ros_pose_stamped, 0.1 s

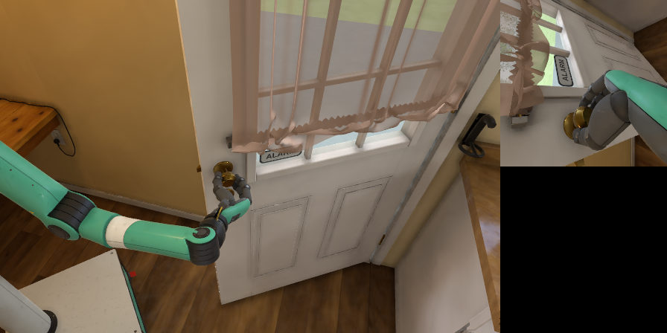R 686 -242 1058, 22 98 0, 79 -17 -58, 41, tips 22 27 153, 31 89 154, 5 89 154. Camera 420 -848 1807, 34 60 -72, 87 -49 1
pose: {position: {x: 0.6856, y: -0.2422, z: 1.0582}, orientation: {x: -0.659, y: -0.253, z: -0.390, w: 0.591}}
gripper: {position: 0.0414}
thumb: {thumb_x: 0.0224, thumb_y: 0.0271, thumb_z: 0.1528}
index: {index_x: 0.0311, index_y: 0.0886, index_z: 0.1542}
middle: {middle_x: 0.0053, middle_y: 0.0892, middle_z: 0.1541}

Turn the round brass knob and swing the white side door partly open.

pose: {position: {x: 0.6815, y: -0.2747, z: 1.0579}, orientation: {x: -0.650, y: -0.276, z: -0.386, w: 0.594}}
gripper: {position: 0.0267}
thumb: {thumb_x: 0.0279, thumb_y: 0.0610, thumb_z: 0.1425}
index: {index_x: 0.0293, index_y: 0.0657, index_z: 0.1480}
middle: {middle_x: 0.0064, middle_y: 0.0762, middle_z: 0.1500}
